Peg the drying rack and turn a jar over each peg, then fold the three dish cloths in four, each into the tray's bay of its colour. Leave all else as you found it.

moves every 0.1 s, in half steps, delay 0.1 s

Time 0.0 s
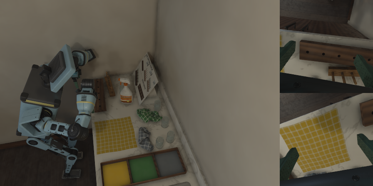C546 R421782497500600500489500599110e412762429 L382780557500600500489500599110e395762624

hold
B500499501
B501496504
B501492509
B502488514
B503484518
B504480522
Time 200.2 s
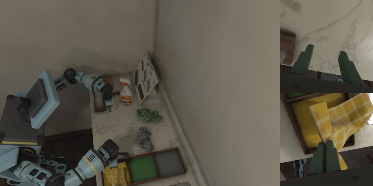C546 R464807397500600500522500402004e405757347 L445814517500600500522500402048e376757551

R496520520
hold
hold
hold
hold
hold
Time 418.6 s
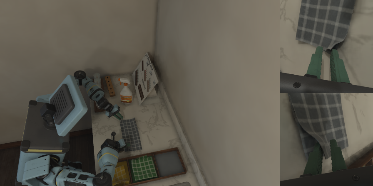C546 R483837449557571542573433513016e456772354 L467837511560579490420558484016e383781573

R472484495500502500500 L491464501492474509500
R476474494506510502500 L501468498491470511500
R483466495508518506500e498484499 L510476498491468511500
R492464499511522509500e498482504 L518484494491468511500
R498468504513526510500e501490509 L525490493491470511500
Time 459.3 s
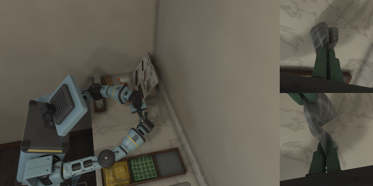C546 R513810471496584555597491522004e457778393 L507797486518598506596481521004e428761513

hold
hold
hold
hold
hold
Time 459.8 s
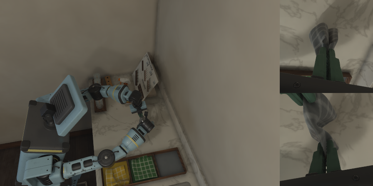C546 R513810471496584555597491522004e457778393 L507797486518598506596481521004e428761513

hold
hold
hold
hold
hold
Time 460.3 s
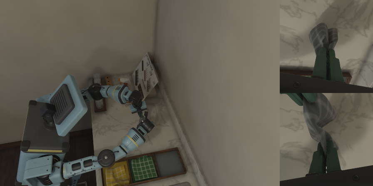C546 R513810471496584555597491522004e457778393 L507797486518598506596481521004e428761513

hold
R511494500497502492500 L510498502496500494500
R522488500494504484500 L520494504493502486500e495494522
R527484503491504481500 L525494507492504483500
R527486503491504481500 L525494507491506485500
R528486501492504479500 L525496507491506485500
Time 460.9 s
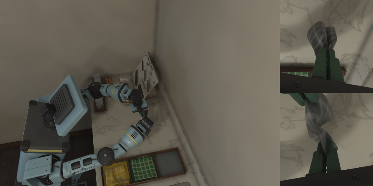C546 R518807472508586550596480520004e456775396 L512796487529596500594472519004e427761516

R530484500493504480500 L525496507492504483500
R527484503493504480500 L524494504492504483500
R527484503492504479500 L525492507490504483500
R527484503492504479500 L525494507490504483500
R527484503493504480500 L525496507491504485500
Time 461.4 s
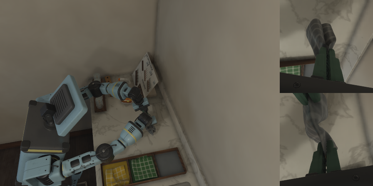C546 R525803472524587544592465519004e455771398 L518794489542591492590460518004e426762521

R526484500492504479500 L524494506491504485500
R527482498492504479500 L524492506492504483500
R526480500492504479500 L525492508492504483500
R523482503493504482500 L524494506491506485500
R516488503497502488500 L514496504493504491500
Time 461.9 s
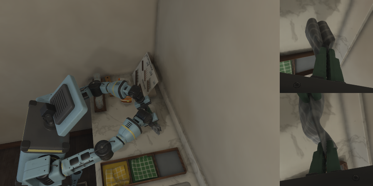C546 R532798472542583536584450519004e453768402 L524793491553583483584449518004e425765526

L504498502498500495500
hold
hold
hold
hold
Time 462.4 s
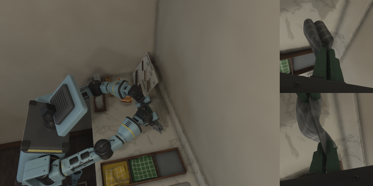C546 R534797472545582535583447519004e453768403 L525792491556581481583447518004e424766527

hold
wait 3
R500500500
hold
hold
hold
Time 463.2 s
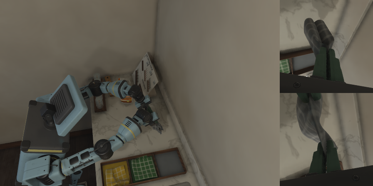C546 R533798472545582535583447519004e453768403 L525792491556581481583447518004e424766527

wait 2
B502496500
B504489500
L503500497 B507482500
B510476500
B512471501
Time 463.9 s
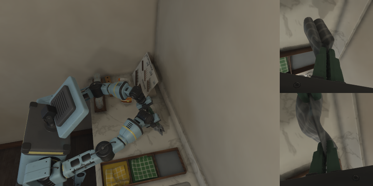C546 R537797468545582535583447519004e455768399 L529792486556581481583447518004e427766524

B513468501
B513468500
B513469500
B512471501
B510475501
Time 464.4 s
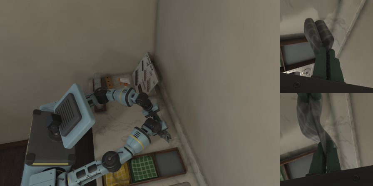C546 R547797452545582535583447519004e466768384 L539792471556581481583447518004e437766509

B508481500
B505488500
hold
hold
B500500500
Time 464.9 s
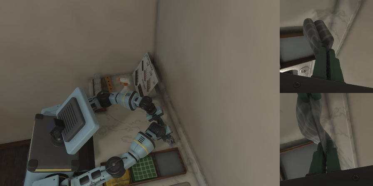C546 R552798446545582535583447519004e471768376 L544792465556581481583447518004e443766501

B501498500
B501496500
B502495500
B502495500
B502495500
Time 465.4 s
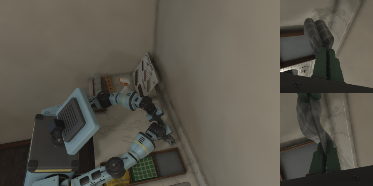C546 R553797445545582535583447519004e472768375 L545792464556581481583447519004e443766500

B503494500
B503493500
B503492500
B503492500
B503492500
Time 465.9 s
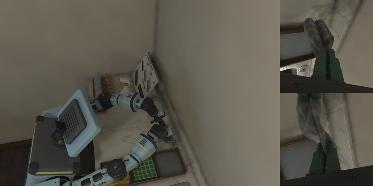C546 R555798442545582535583447519004e474768372 L547792461556581481583447519004e445766497

B504492500
B504491500
B504490500
B504490500
B504490500
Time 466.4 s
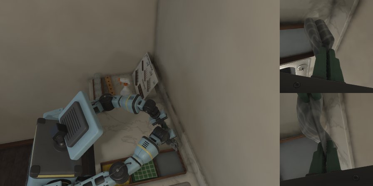C546 R558798437545582535583447519004e478768367 L550792456556581481583447519004e449766492

B504490500
B504490501
B504490501
B504491500
B504491500
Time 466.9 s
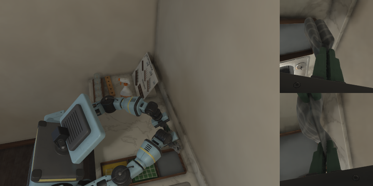C546 R561798433545582535583447519004e480768363 L553792452556581481583447519004e452766488

B504491500
B503491500
B503492500
B503492500
B503493500
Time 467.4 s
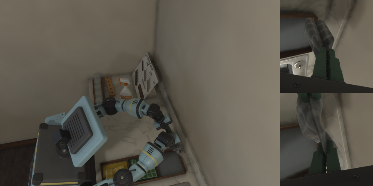C546 R564797429545582535583447519004e483768359 L556792447556581481583447519004e455766484

B503493500
B503494500
B502495500
B501496500
B501496500
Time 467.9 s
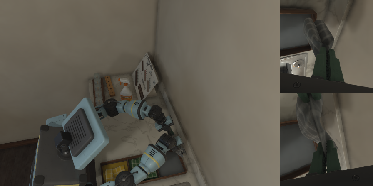C546 R566798426545582535583447519004e486768356 L558792444556581481583447519004e457766480

hold
B501498500
hold
hold
hold
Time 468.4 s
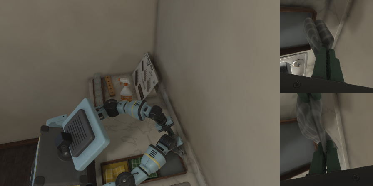C546 R567798425545582535583447519004e486768355 L559792444556581481583447519004e458766479

hold
hold
hold
hold
hold
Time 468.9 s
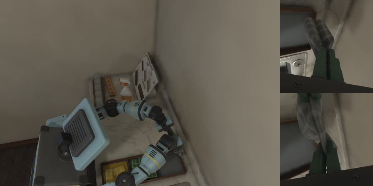C546 R567798425545582535583447519004e486768355 L559792444556581481583447519004e458766479

hold
R500500500
hold
hold
hold
R500500500
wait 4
R527502488507506490500 L527500488505506489500
R552506474511512479500 L554500475511510479500
R559512469512512477500 L563506470514510478500
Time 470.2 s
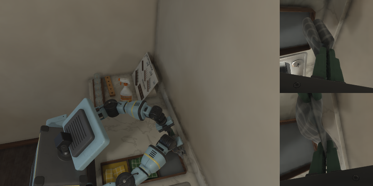C546 R569797424548580536581444517004e487768353 L561792443558579481581444517004e458766478

R553510473514510478500 L559508475514510478500
R545510480512508481500 L547510481513508479500
R539512484511506485500 L539510484510506482500
R531514487507506488500 L533512490507504488500
R525516491507504490500 L527516494506504492500
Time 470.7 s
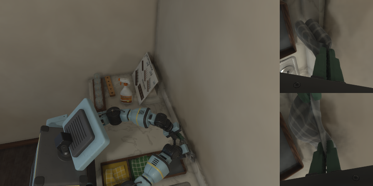C546 R582801418564566539571430503004e490774345 L575794436570569484571429502004e463770464

R517518496505504493500 L516516498505504493500
R511522500504504495500 L510520502504502495500
R507524503 L507522503
R504526500 L504524500501500498500
R503518499 L503514499
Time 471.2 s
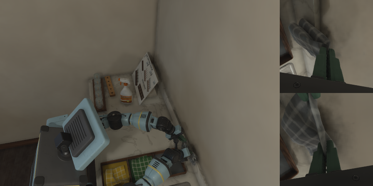C546 R587806417569561539567426498004e491778344 L579800436573567485567426498004e464773458

L502504501
hold
hold
hold
hold
R498512499 L498514499
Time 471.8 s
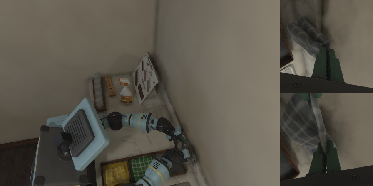C546 R587809417569561539567426498004e491779345 L580801436573566485567426498004e464774458

R496526498 L496528498
R496534498499498502500 L494534499497500501500
R494532499498498504500 L492532499497498503500
R486532496496498505500 L486532498496498505500
R481532494495498507500 L480532496494498508500
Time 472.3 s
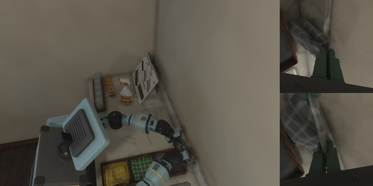C546 R586815416567562540568427499004e491782343 L579808435573567485568426499004e464777462

R475530492494498508500 L474534495495498511500
R471530492493496510500 L471532492495496511500
R467530490495496513500 L468532493493496512500
R465530491495496513500 L464530493493496512500
R462530492493496512500 L459532493493496512500
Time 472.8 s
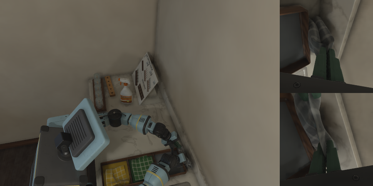C546 R579823414561570538574433505004e492784337 L572817434567573484574433505004e462780469

R459530489493494512500 L457532493493496512500
R459528489493494512500 L458530491493496510500
R459526489495496511500 L459526489495496511500
R459524489495496511500 L461524490495496511500
R461524490493496510500 L461522490493496510500
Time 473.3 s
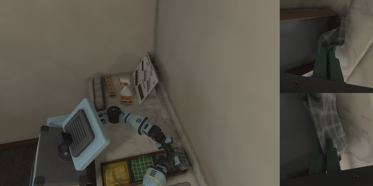C546 R568831412551578536580442512004e493785330 L560825431560578482580442512004e460782478

R462524492494496508500 L462522492494496508500
R464524493496496509500 L462524492496496509500
R464520493496496509500 L463524491496496509500
R465518491496496509500 L465520490496496509500
R476512496 L478510495
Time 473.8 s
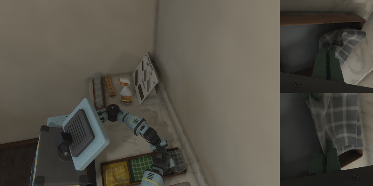C546 R557837409543583534584449517004e493787325 L550831429554582480584449518004e457784484

hold
L500500500
hold
hold
hold
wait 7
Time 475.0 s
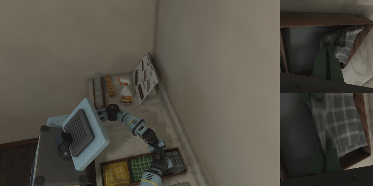C546 R554838409541585534585451519004e493787324 L547833428552583480585451519004e457785485

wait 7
R493502497499498502500 L490506498499500502500
R485506496498498504500 L481514494498500504500e497498507
R483508495498500504500 L476518494
R482506497498500504500 L476516494498500504500
R483506495499500506500 L476518494
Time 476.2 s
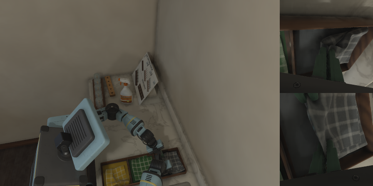C546 R552839408540585533586453519004e493787322 L543835427551584479586453519004e456785487

R481508494 L478516495500500504500
R482510492498500506500 L478518495500498504500
R483510495 L479518493498498504500
R488508497 L486512496
hold
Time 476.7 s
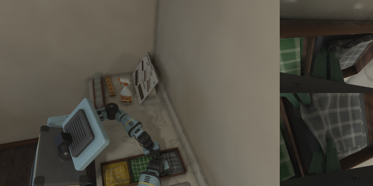C546 R547840407537587533587455520004e493787320 L537840425548585479587456520004e455787489

hold
hold
R503506499501500503514 L504498500500500500515
R506504501 L508496501
R510502502 L510494502
R511492505499500502500 L510494502
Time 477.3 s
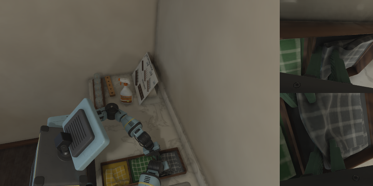C546 R547841407537587533587456520018e493788319 L538840425548585479587456520019e455787489

hold
R500496500 L500498500
R495490496 L495490502
R491478490 L491478507500500500504
R488474488 L485470509
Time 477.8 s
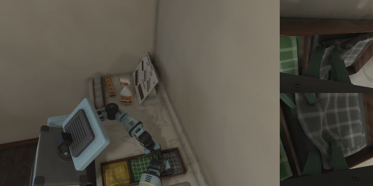C546 R548839407536587533588456520018e493787320 L539838426548585479587456520019e455786489

R485476489 L482466507500500500510
R487476490 L480456507
R487474490 L476448505500502500510
R487474490 L473442506499502502500e488464517
R488472488500500500507 L470442509501500503513
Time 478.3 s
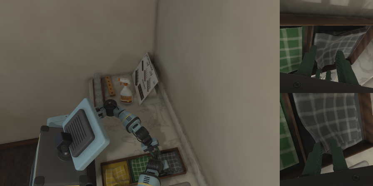C546 R544831404536587533588456520018e492783315 L533826428548585479587456519039e451779495

R485464489 L469442517501500503500
R481456488500500500512 L467444525498500506515
R479450487 L463446536497500507500
R478448484500500500512e495468481 L460448544499500508515
R476448479499500502500e492464477 L460450548499500508500
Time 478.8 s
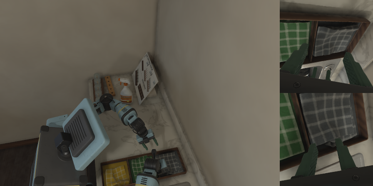C546 R540821401536587533588456520034e492778311 L524812434545587478589459520067e446773501

R477446473498500504516e491470475 L461450546499500508515
R478448460498500506500 L461448546499500508500
R478456449499500508518 L459452545499500508515
R478452445499500508500 L459448545499500506500
R478452445498500510518 L462454543499500508500
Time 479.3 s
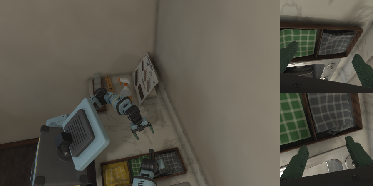C546 R534807391533589532589459520076e489771302 L513798446539589477592465521110e436767509

R478452445498500510500 L477472527
R479452443499500508518 L493492510
R479454441497500507500
R480458446497500507500 L501500498
R486474468498500506500
